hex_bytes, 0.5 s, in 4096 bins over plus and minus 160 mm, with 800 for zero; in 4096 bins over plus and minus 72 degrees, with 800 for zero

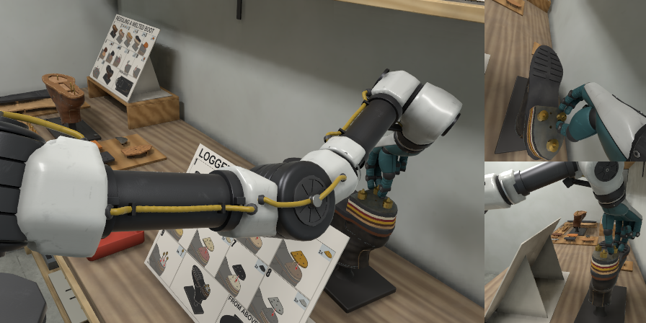R 289 421 765, 0 100 -1, -7 1 100, 20, tips 15 29 124, 24 65 125, 7 64 125, -10 40 64, -21 39 59. Base. Camera 658, 2 44 90, 100 -4 0

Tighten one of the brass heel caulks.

80A7FE7FE7F2806818E257FE83F8008007CC8007F37D380080080080D800800800800800800
